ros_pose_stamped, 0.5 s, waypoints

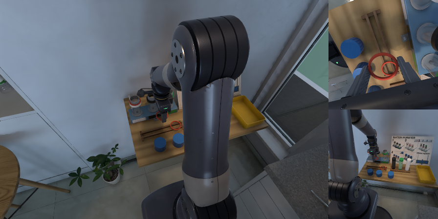R 460 3 135, 0 0 -100, 100 -1 0, 57. Base. Head -17 50. Camera 15 131 719, 62 -19 -76, -30 -95 0
pose: {position: {x: 0.4598, y: 0.0032, z: 0.1352}, orientation: {x: -0.711, y: -0.703, z: 0.000, w: 0.001}}
gripper: {position: 0.0572}
base: {forward: 0.0000, left: 0.0000, turn_left: 0.000}
head: {pan: -0.301, tilt: 0.868}

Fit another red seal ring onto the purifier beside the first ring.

pose: {position: {x: 0.5223, y: 0.0087, z: 0.1958}, orientation: {x: -0.709, y: -0.706, z: 0.001, w: 0.001}}
gripper: {position: 0.0535}
base: {forward: 0.0004, left: -0.0001, turn_left: 0.000}
